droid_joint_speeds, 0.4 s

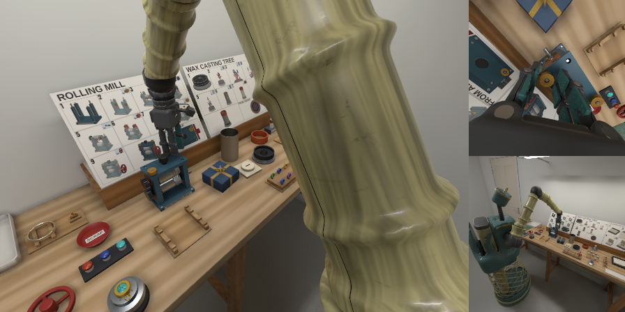R joints 148 -8 3 96 6 -52 130, 773 -123 166, 0 0 -100, -80 60 0, 33. Torso joints 553. Base. Head -26 35. Camera 129 -39 568, 73 -35 -58, -44 -90 0

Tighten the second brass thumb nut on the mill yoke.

[-0.06, 0.39, 0.38, 0.01, -0.69, -0.01, -1.41, 0.70, -0.001, 0.000, 0.000, 0.000, 0.00, 0.00]
